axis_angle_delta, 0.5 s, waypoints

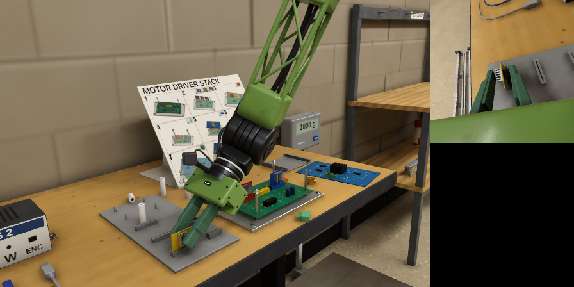R 950 363 829, 33 69 -64, 91 -42 0, 29. Base. Camera 649 840 1157, 41 -88 -26, -91 -41 -5

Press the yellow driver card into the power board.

position: 0.0 0.0 0.0; gripper: 0.0
base: 0.0 0.0 0.0
